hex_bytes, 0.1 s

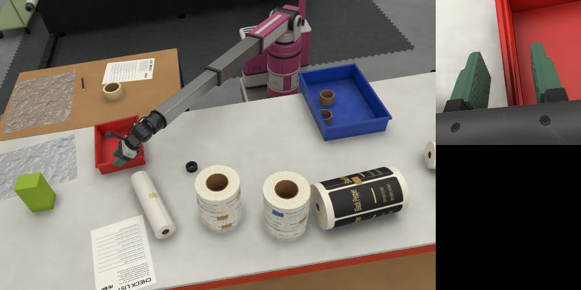R -552 1194 1070, -73 66 -17, -23 -1 97, 44. Camera 1772, -7 73 68, 100 10 0

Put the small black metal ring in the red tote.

85E7F876681A80B7F388F
